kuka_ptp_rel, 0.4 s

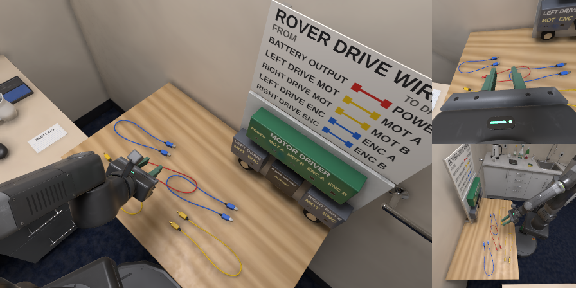R joints 52 9 121 64 0 -54, 284 -330 209, 48 -60 -64, -84 -52 -14, 33. Torso joints 452. Camera -67 -296 843, 45 -30 -84, -47 -88 6

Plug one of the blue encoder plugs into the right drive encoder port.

PTP_REL {A1 -0.55, A2 3.85, A3 -4.25, A4 23.36, A5 -22.57, A6 -14.48}
